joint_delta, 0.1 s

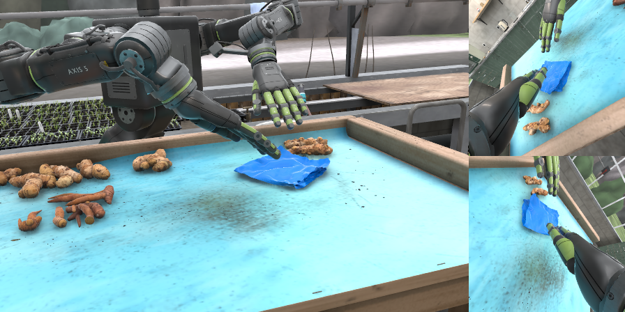R joints 74 74 -65 82 106 -70 -52, 499 -437 952, 7 -10 -99, 59 81 -4, 29, tips 56 104 74, 26 141 99, 5 154 102, -17 142 101, -40 123 85. L joints 102 2 -100 89 72 -53 49, 469 -167 964, 4 -1 -100, -68 73 -4, 30, tips 55 -104 75, 27 -144 97, 4 -153 102, -18 -145 98, -40 -123 85. Torso joints 377. Camera 843 -971 1181, -48 82 -31, 87 49 -5

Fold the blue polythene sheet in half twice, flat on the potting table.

R491506500529502508506500t500500500i500500500m500500500r500502497l500500500 L515466505530499427615500i500500500m500501501r500500500l500501501
